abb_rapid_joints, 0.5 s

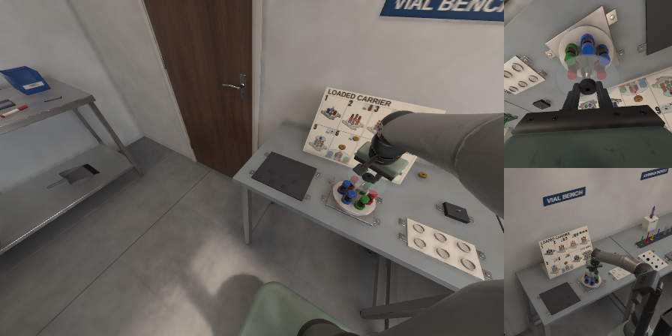R joints -41 4 -32 112 -11 48 39, 508 42 140, 32 -13 -94, 40 92 0, 30. Torso joints 405. Base. Camera 2 190 557, 60 35 -72, 50 -86 0
MoveAbsJ [-41.0,4.4,-32.3,111.9,-11.0,47.8,39.1], vmax, fine, tool0;
g_MoveTo 29.9;
Set_torso [405.1];
Set_base [0.0,0.0,0.0];

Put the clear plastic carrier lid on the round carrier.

MoveAbsJ [-40.0,6.1,-32.3,112.2,-8.8,47.0,37.1], vmax, fine, tool0;
g_MoveTo 22.2;
Set_base [0.0,-0.2,0.0];
